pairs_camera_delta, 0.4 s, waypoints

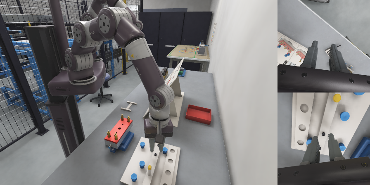R 67 209 541, -1 88 47, -100 3 -8, 24. L -6 -245 1040, -1 88 47, -9 -46 88, 30. Base. Camera 1353, 0 -89 -47

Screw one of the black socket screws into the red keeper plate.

R: position x=+1 y=+28 z=+14 rotation rx=-0.2 ry=-3.1 rz=-2.3 | L: position x=+0 y=+0 z=+0 | base forward=+0 left=+0 turn_left=+0.0
